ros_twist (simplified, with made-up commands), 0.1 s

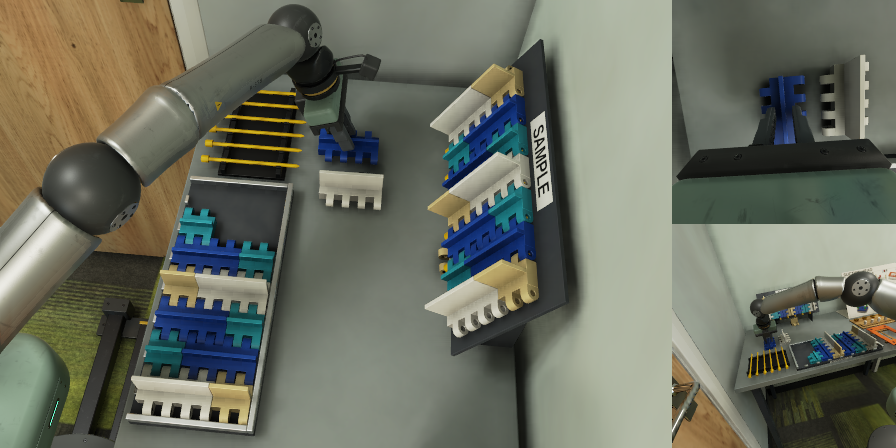R 516 581 852, 34 0 -94, 2 -100 0, 22. Base. Camera 570 -123 1695, -5 53 -84, 99 10 0

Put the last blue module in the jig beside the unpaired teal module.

twist: {linear: {x: 0.000, y: 0.000, z: 0.000}, angular: {x: 0.04, y: 0.00, z: 0.00}}
gripper: {position: 0.022}
cmd_vel: {linear: {x: 0.000, y: 0.000}, angular: {z: 0.00}}
